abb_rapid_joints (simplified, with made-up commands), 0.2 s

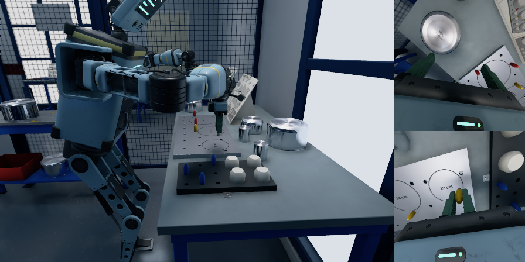R joints 101 41 -83 102 83 -92 61, 493 -196 112, 1 0 -100, -1 -100 0, 16. L joints 131 84 -105 116 -94 91 -114, 411 465 188, 14 10 -99, 57 -82 0, 110. Torso joints 460. Base. Camera 361 -1017 406, 4 94 -34, 100 -5 -1
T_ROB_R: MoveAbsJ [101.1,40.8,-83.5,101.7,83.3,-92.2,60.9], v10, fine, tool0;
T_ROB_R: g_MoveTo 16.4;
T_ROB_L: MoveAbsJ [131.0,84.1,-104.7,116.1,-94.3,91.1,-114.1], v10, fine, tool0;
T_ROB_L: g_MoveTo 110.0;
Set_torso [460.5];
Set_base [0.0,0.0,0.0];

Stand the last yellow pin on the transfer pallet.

T_ROB_R: MoveAbsJ [101.0,32.3,-83.2,96.8,82.4,-92.8,64.3], v300, fine, tool0;
T_ROB_R: g_MoveTo 0.4;
T_ROB_L: MoveAbsJ [131.0,84.2,-104.7,116.1,-94.3,91.0,-114.2], v10, fine, tool0;
